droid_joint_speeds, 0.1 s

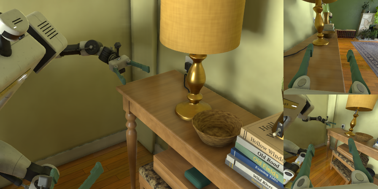R joints 73 72 -37 114 -32 52 -140, 512 -224 858, -4 100 -7, 96 6 28, 124. L joints -6 50 51 117 -34 35 -133, 513 482 826, 76 -65 -7, -65 -74 -15, 124. Torso joints 179. Camera 852 -882 1500, -20 85 -48, 98 22 -1

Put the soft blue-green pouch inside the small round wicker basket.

[-0.02, 0.08, 0.16, 0.13, 0.09, -0.01, 0.17, 0.00, -0.08, 0.00, 0.20, 0.10, 0.05, 0.02, 0.14, 0.00, -0.076]
